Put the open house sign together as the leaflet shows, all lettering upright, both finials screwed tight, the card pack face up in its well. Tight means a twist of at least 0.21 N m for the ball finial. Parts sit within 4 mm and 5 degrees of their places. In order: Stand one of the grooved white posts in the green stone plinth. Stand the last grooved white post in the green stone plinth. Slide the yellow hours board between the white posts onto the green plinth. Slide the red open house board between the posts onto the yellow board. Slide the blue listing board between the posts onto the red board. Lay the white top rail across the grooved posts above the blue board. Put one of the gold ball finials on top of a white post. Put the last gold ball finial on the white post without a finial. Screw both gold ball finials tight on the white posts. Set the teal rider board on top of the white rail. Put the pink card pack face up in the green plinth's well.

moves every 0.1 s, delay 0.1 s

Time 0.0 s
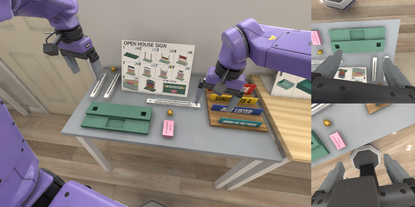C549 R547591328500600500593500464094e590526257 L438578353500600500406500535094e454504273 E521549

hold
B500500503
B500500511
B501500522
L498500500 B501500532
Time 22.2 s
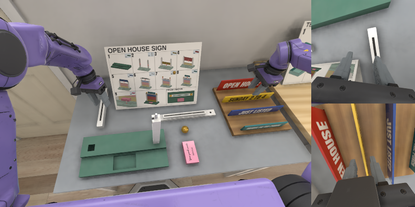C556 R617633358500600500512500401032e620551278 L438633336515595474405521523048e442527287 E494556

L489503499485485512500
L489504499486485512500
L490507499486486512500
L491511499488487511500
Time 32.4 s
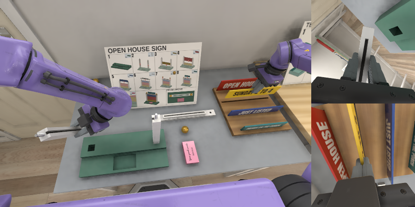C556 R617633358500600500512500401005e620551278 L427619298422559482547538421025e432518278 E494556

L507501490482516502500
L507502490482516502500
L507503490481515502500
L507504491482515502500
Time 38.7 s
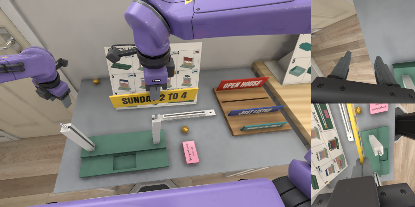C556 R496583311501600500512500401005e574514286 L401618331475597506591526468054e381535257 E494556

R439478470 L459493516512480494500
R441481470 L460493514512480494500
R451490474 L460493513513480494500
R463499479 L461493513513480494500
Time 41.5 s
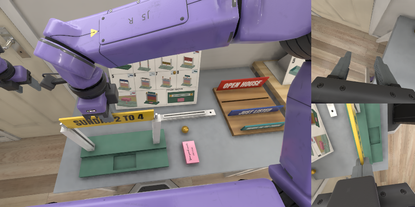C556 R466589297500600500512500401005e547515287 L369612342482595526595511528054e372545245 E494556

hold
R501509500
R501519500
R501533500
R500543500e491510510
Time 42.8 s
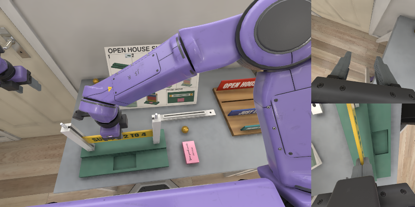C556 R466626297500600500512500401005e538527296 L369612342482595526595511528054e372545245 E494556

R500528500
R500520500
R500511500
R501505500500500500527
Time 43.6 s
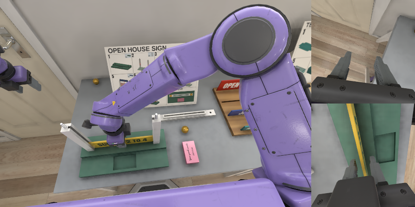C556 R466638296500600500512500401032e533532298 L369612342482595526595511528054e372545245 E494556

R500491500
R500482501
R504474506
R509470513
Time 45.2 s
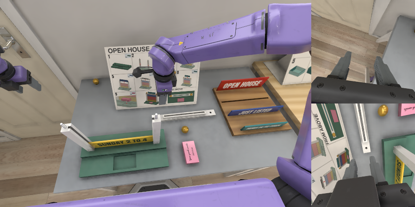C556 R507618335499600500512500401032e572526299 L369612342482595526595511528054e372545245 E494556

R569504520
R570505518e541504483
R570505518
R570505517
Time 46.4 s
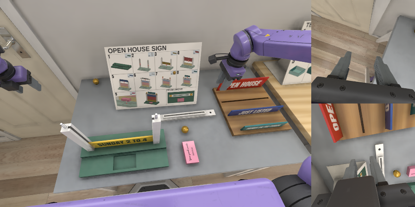C556 R576621357499600499512500401032e607535285 L369612342482595526595511528054e372545245 E494556

R565497533
R564497534
R562497535
R559499535
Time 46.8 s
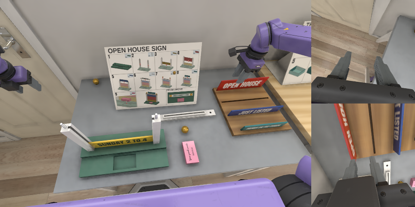C556 R597621367499600499512499401032e608540288 L369612342482595526595511528054e372545245 E494556

R550502530
R538507523
R522511514
R510514507
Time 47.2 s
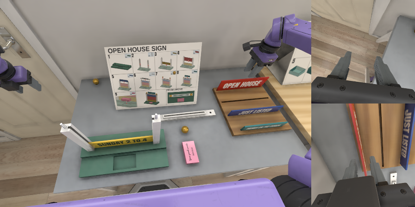C556 R613622376499600499512499401032e604547295 L369612342482595526595511528054e372545245 E494556

R503511503501500499500
hold
hold
hold
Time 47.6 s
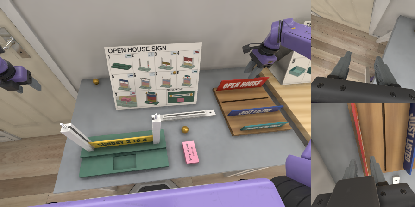C556 R614625378500600499512499401032e604550297 L369612342482595526595511528054e372545245 E494556

hold
R500506500
R500512500
R500521499
R500525499
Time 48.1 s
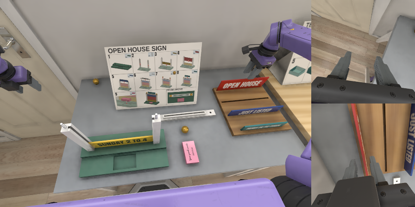C556 R614627378500600500512500401032e604551297 L369612342482595526595511528054e372545245 E494556

R500524499
R500519500
R500514500
R500510500
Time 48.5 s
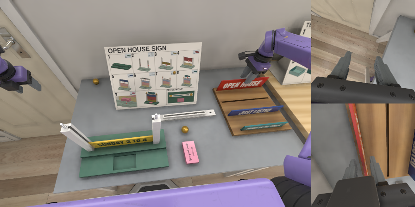C556 R614635377500600499512499401032e604554298 L369612342482595526595511528054e372545245 E494556

hold
R500503500
hold
R500500500501500500468
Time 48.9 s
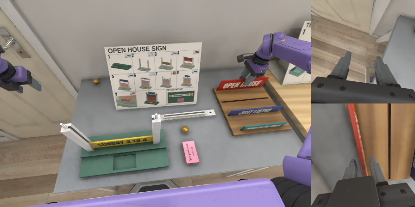C556 R614637378500600500512500401032e604556299 L369612342482595526595511528054e372545245 E494556

hold
hold
hold
R500499500
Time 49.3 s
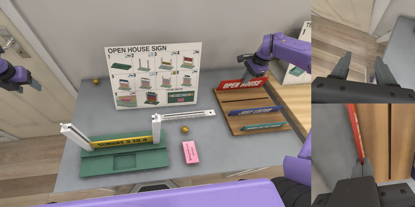C556 R614637378500600500512500401005e604556298 L369612342482595526595511528054e372545245 E494556

R500493500
R500486500
R500475500
R500468500
R500469500e496483497
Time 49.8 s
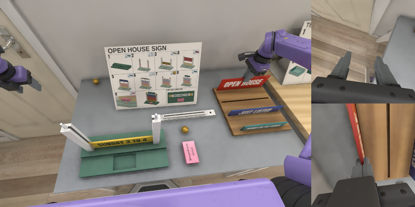C556 R614634377500600501512500401005e605554297 L369612342482595526595511528054e372545245 E494556

R500477499e497488499
R499487499
hold
R500498500
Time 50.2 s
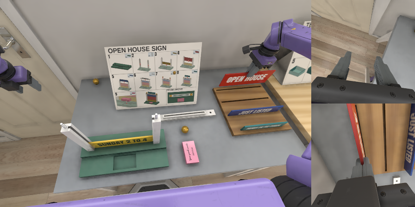C556 R614625378500600501512501401005e604549297 L369612342482595526595511528054e372545245 E494556

hold
hold
hold
R492496496
R482492491
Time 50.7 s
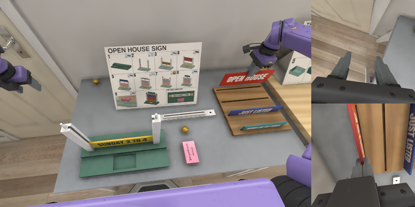C556 R614625377500600500512500401005e604549296 L369612342482595526595511528054e372545245 E494556

R467485482
R454479475
R445475470499500500500
R440473468
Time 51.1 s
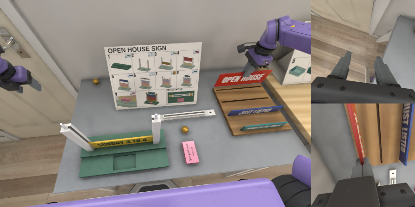C556 R603620372500600501512501401005e606543291 L369612342482595526595511528054e372545245 E494556

R439473468
R439473468e496474482
R439473468
R439473468
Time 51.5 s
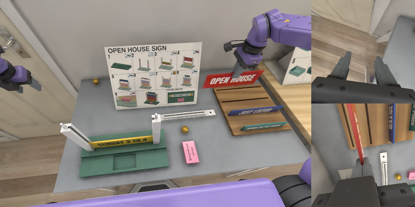C556 R583611361500600501512501401005e607535284 L369612342482595526595511528054e372545245 E494556

R438473468
R438473468
R438474469
R438474469
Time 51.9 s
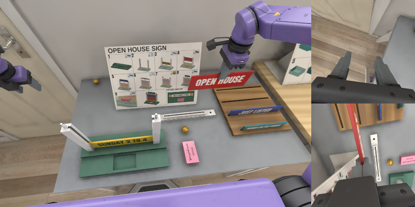C556 R563602351501600501512501401005e604527280 L369612342482595526595511528054e372545245 E494556

R438474469e478480497
R438474469e476479498
R437474469e474480499
R437474468e472482500
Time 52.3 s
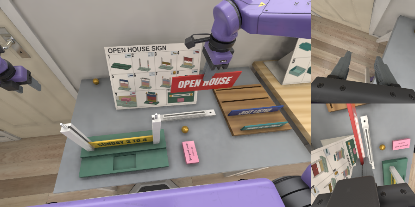C556 R543594341501600500512500401005e598521279 L369612342482595526595511528054e372545245 E494556

R438475467e471483500
R438475467e469484500
R438476466e467484500
R438476466e465485499
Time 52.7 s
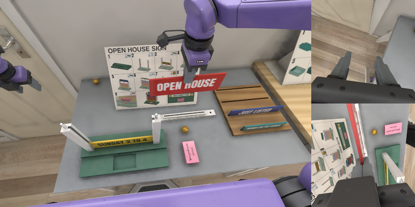C556 R523586330501600500512500401005e588515279 L369612342482595526595511528054e372545245 E494556

R438476465
R439476464
R439477464
R439477463
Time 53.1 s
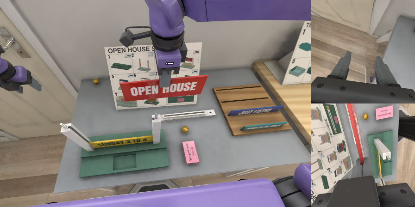C556 R503578319501600501512500401005e576510278 L369612342482595526595511528054e372545245 E494556

R438478463
R438478463e457498502
R439480463
R442483465
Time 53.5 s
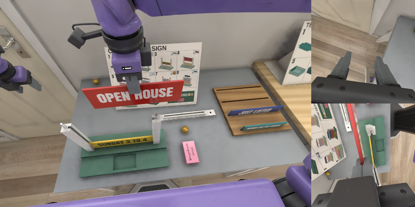C556 R483571307501600501512500401005e563507277 L369612342482595526595511528054e372545245 E494556

R452489470
R463497477
R477505486
R489511493
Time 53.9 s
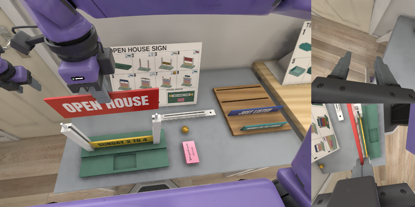C556 R468568297501600500512500401005e550508277 L369612342482595526595511528054e372545246 E494556

R497511498
hold
R500503500
hold
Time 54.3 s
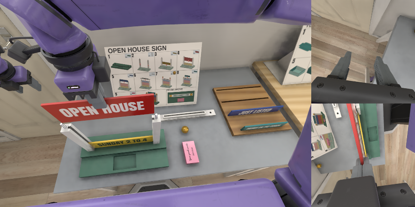C556 R466571296500600500512500401005e547509277 L369612342482595526595511528054e372545245 E494556

hold
hold
R500504500
R499508500
R499516500e498502502
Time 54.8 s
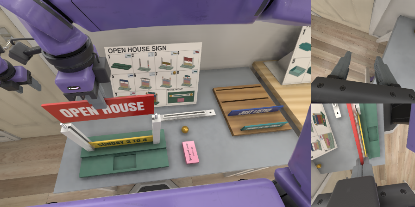C556 R466572296500600500512500401005e547509278 L369612342482595526595511528054e372545245 E494556

R500521500e498502503
R501521500
R501516500
R500511500
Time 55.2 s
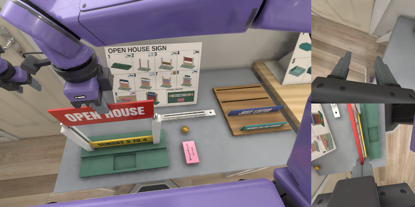C556 R466578296500600500512500401005e547510279 L369612342482595526595511528054e372545245 E494556

R500508500
R500506500
R500506500
hold
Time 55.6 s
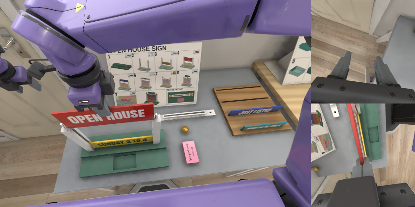C556 R466581297500600500512500401005e546510280 L369612342482595526595511528054e372545245 E494556

hold
hold
hold
R500507499
R501516500
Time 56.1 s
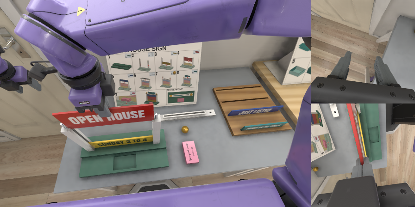C556 R466582297500600500512500401005e546510280 L369612342482595526595511528054e372545245 E494556

R501529500
R500539500e494508509
R500546500e491509510
R500548500e490511511
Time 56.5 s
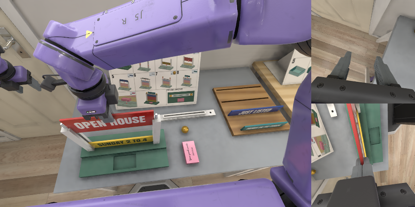C556 R466592297500600500512500401005e545512282 L369612342482595526595511528054e372545245 E494556

R500548499e489512512
R501547499e488513512
R501540500e489511510
R501533500e490510508
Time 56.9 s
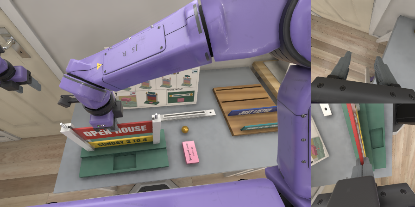C556 R466608296500600500512500401005e541516286 L369612342482595526595511528054e372545245 E494556

R500523500e493507505
R500516499e495505503
R500509500
R501505500500500500527
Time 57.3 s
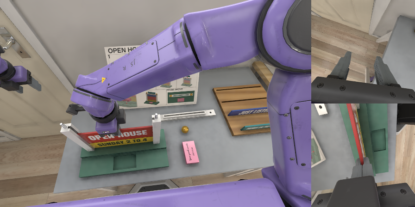C556 R466616296500600500512500401005e538519288 L369612342482595526595511528054e372545245 E494556

R501502500
hold
hold
R500498500
R500490500
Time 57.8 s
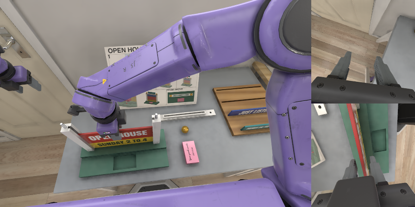C556 R466616297500600500512500401032e538519288 L369612342482595526595511528054e372545245 E494556

R501481501
R505474505
R512472513
R525476526e528492500
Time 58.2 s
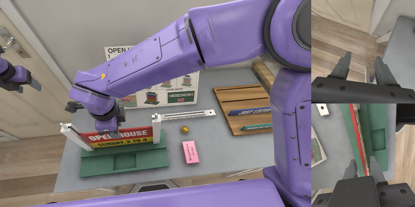C556 R466612297500600500512500401032e540518288 L369612342482595526595511528054e372545245 E494556

R537481538e535494503
R548489544e541496505
R554495544e544499505
R560502539e546500504
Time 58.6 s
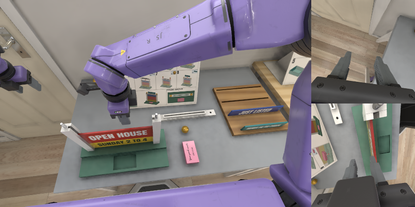C556 R476605308500600500512500401032e551516289 L369612342482595526595511528054e372545245 E494556

R564507532e548501501
R567511525e549502497
R569514520e549503494
R570517516e549505491
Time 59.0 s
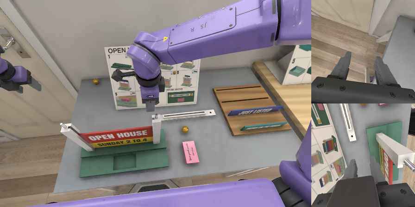C556 R496606319500600500512500401032e567516289 L369612342482595526595511528054e372545245 E494556

R570518514e548506489
R570519511e547508487
R570519510e546510485
R570520508e544511482
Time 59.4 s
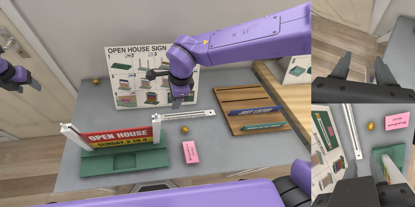C556 R519612325499600500512500401032e584518286 L369612342482595526595511528054e372545245 E494556

R570520507
R570520507
R570519507
R571518507e534514477
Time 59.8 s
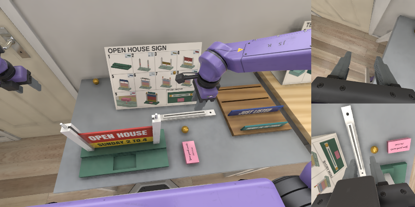C556 R542618328499600500512500401032e599522280 L369612342482595526595511528054e372545245 E494556

R571517507
R571516508
R571514508
R572512509
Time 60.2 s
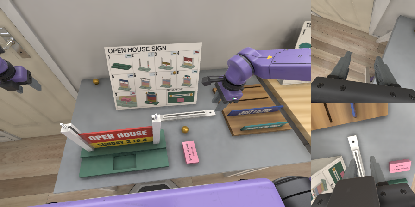C556 R566624330499600500512500401032e610528272 L369612342482595526595511528054e372545245 E494556

R573510509e517511480
R574507510e509504484
R573503510e500496491
R573501511e498495495
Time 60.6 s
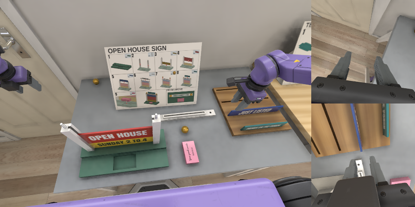C556 R589628333499600500512500401032e617532265 L369612342482595526595511528054e372545245 E494556

R571500511e497496501
R561504509e497499505
R547508507e499503507
R529512504e501506508
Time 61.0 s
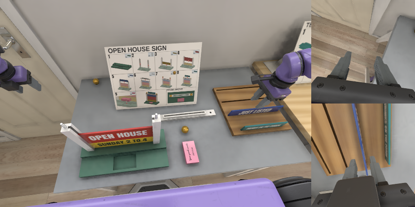C556 R612628337499600500512500401032e617531265 L369612342482595526595511528054e372545245 E494556

R514514502
R505511501
hold
hold
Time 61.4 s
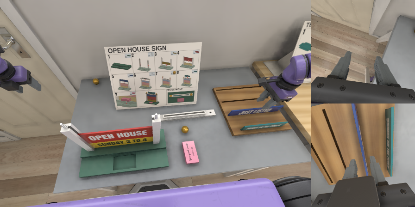C556 R619632338500600500512500401032e617533267 L369612342482595526595511528054e372545245 E494556

R500500500
hold
hold
R500506499
R500513499
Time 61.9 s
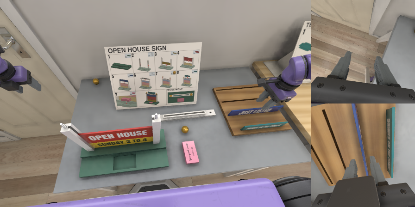C556 R619633338500600500512500401032e617534267 L369612342482595526595511528054e372545245 E494556

R500521499
R500526499
R500524499
R500519499
